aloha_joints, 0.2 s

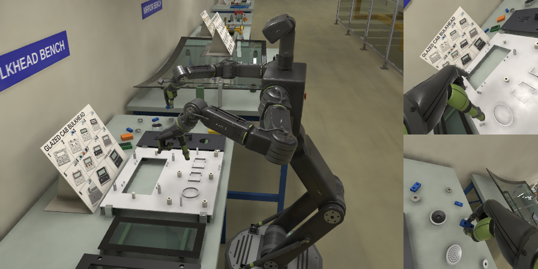R joints 81 25 -78 79 44 -98 89, 614 -177 126, 0 0 -100, 74 -67 0, 3, tips 17 34 125, 18 58 126, 6 45 62, -10 43 56, -22 42 51. L joints 107 104 -91 116 91 -68 4, 370 456 197, 1 0 -100, -99 17 -1, 71, tips 15 13 123, 16 -104 124, 6 -43 74, -10 -40 66, -21 -39 60. Torso joints 433. Base. Camera -63 1573 846, 25 -87 -43, -96 -27 -1
[1.864, 1.809, -1.594, 2.032, 1.582, -1.185, 0.063, 0.74, 0.015, 0.013, 0.123, 0.016, -0.104, 0.124, 0.006, -0.043, 0.074, -0.010, -0.040, 0.066, -0.021, -0.039, 0.060, 1.422, 0.443, -1.359, 1.378, 0.761, -1.711, 1.561, 0.03, 0.017, 0.034, 0.125, 0.018, 0.058, 0.126, 0.006, 0.045, 0.062, -0.010, 0.043, 0.056, -0.022, 0.042, 0.051, 0.433, 0.000, 0.000, 0.000]

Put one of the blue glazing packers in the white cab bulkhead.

[1.864, 1.808, -1.595, 2.028, 1.583, -1.183, 0.060, 0.74, 0.015, 0.013, 0.123, 0.016, -0.105, 0.124, 0.006, -0.043, 0.074, -0.010, -0.040, 0.065, -0.021, -0.039, 0.060, 1.422, 0.439, -1.360, 1.374, 0.761, -1.711, 1.561, 0.00, 0.021, 0.060, 0.114, 0.020, 0.033, 0.113, 0.006, 0.045, 0.062, -0.010, 0.043, 0.056, -0.021, 0.041, 0.051, 0.433, 0.004, 0.003, 0.038]
